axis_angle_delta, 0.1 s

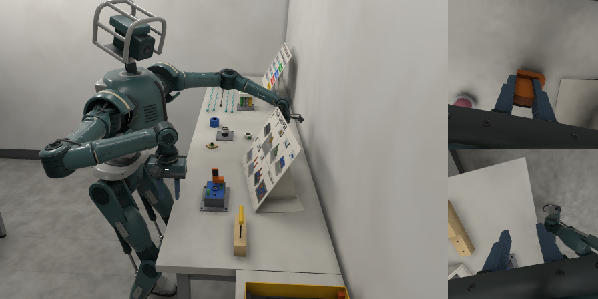R 344 -379 183, 0 0 -100, -97 -25 0, 39. L 583 381 42, 0 0 -100, 16 -99 0, 23. Base. Camera 793 -1294 851, -25 86 -45, 96 29 2

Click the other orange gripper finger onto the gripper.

right position: 0.0 0.0 0.0
left position: -1.4 0.1 2.8; rotation: 0.01 0.03 -1.00 1.0; gripper: 0.0
base: 0.0 0.0 0.0
